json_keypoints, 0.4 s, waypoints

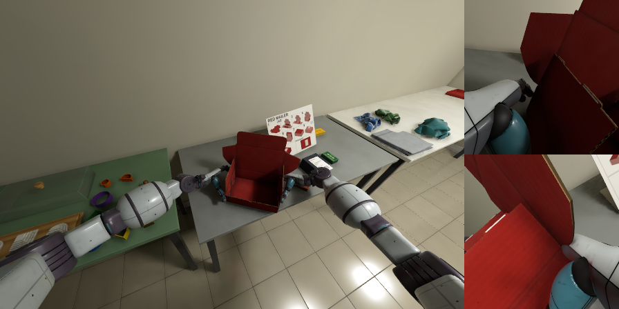R 637 -216 822, -51 76 -41, 86 49 -16, 119, tips 17 -10 152, 30 161 130, 6 161 132. L 670 7 828, -17 -79 -59, -98 18 4, 119, tips 21 45 129, 30 -159 131, 6 -161 132. Base. Head 0 42. Camera 157 0 1516, 74 0 -67, 0 -100 0
{"right": {"points": [697.3, -307.2, 870.9, 576.9, -250.0, 832.9, 696.2, -182.4, 810.4], "thumb": [17.2, -10.4, 152.1], "index": [30.2, 161.0, 129.6], "middle": [6.1, 160.7, 131.6]}, "left": {"points": [689.9, 101.2, 898.5, 601.4, 19.2, 830.2, 738.0, -5.9, 824.8], "thumb": [21.4, 45.3, 129.4], "index": [30.5, -159.4, 130.6], "middle": [6.2, -160.8, 131.7]}, "base": [0.0, 0.0, 0.000], "head": [-0.002, 0.735]}

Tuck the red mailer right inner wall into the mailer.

{"right": {"points": [696.4, -301.4, 870.4, 574.8, -247.2, 831.6, 692.8, -177.4, 808.6], "thumb": [17.2, -10.2, 152.2], "index": [31.0, 159.3, 130.9], "middle": [6.0, 160.7, 131.5]}, "left": {"points": [692.7, 94.2, 897.7, 604.8, 12.2, 828.6, 741.5, -11.8, 822.8], "thumb": [24.4, 40.3, 132.3], "index": [30.5, -160.4, 130.6], "middle": [6.2, -160.8, 131.6]}, "base": [0.1, 0.0, 0.000]}
